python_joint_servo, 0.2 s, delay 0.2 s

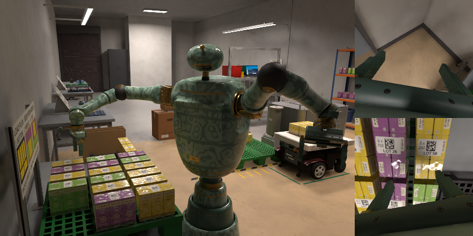R joints 110 78 -125 76 -104 79 -15, 434 -594 337, 4 -1 -100, -21 -98 0, 84. L joints 129 26 88 135 55 131 -17, 220 559 515, 74 16 -66, 21 -98 0, 110. Torso joints 322. Base. Camera 1139 721 838, -75 -63 -22, -64 76 0
right.servo_j([1.925, 1.362, -2.175, 1.323, -1.818, 1.378, -0.261])
right.gripper.move(0.084)
left.servo_j([2.256, 0.456, 1.532, 2.357, 0.963, 2.288, -0.305])
left.gripper.move(0.110)
torso.move(0.322)
base.move(0.000, 0.000, 0.000)

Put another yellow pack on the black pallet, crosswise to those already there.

right.servo_j([1.798, 1.069, -2.111, 1.145, -1.717, 1.380, 0.025])
left.servo_j([2.255, 0.457, 1.534, 2.357, 0.965, 2.287, -0.306])
